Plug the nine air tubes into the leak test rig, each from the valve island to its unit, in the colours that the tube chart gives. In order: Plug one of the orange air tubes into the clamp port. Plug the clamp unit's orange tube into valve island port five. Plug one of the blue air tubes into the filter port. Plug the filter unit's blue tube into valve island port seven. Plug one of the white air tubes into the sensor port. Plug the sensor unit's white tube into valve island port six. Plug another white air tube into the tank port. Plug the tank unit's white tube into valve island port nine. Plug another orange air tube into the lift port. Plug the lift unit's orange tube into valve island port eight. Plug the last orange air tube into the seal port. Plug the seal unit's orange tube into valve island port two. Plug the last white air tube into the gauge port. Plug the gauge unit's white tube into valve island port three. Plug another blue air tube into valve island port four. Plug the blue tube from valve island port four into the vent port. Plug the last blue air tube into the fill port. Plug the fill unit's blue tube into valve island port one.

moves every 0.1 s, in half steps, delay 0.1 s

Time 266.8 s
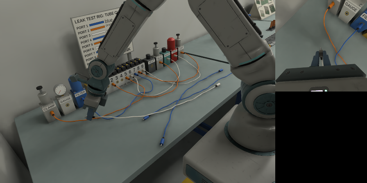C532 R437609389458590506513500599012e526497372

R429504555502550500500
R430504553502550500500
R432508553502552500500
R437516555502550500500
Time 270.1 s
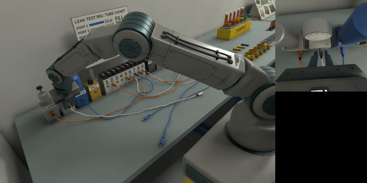C532 R405612417473590533577500563023e496528363

R599476497500532500500
R617486510500540500500
R621492517500544500500
R623496517500546498500
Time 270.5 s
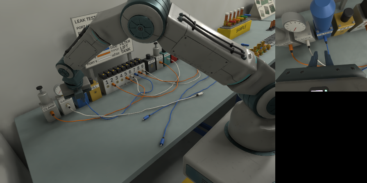C532 R425606416480590538589501546023e504515354

R625496518500546498500
R624496516500546498500
R623496517500546500500
R623496517500546500500
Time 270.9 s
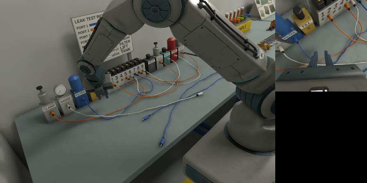C532 R451606419494590542599501514023e512506347

R623496517500546498500e524480477
R624496516500546498500e521482480
R624496516500546498500e523482489
R623496517500546500500e522484495
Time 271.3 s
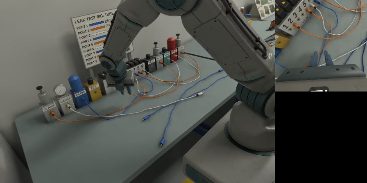C532 R478605422508591542598501480023e519501342

R623496517500544500500e519486498
R624496516500544498500
R623496517500546498500
R621496517500546500500
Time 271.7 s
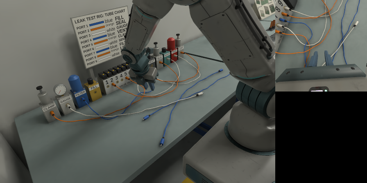C532 R505605425521591537586501448023e524497342

R622496515500544500500
R624496516500544498500
R622498515500544498500
R618506516500542500500
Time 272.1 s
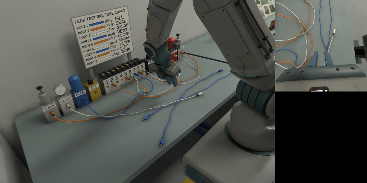C532 R532604428532591527564501423023e527494346

R610520514500536500500
R588544511499524498500
R562560507499512498500
R538556503
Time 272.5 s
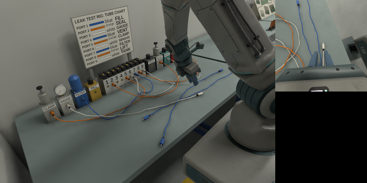C532 R555609431538591518541500409023e525495357

R524542502
R510522500500500500500
R502506500
hold
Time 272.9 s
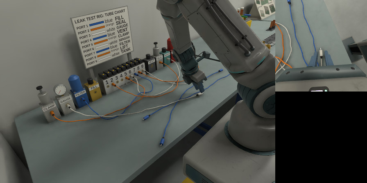C532 R561618431539591516539500408023e522499366

hold
R500516502
R500530502
R500530502
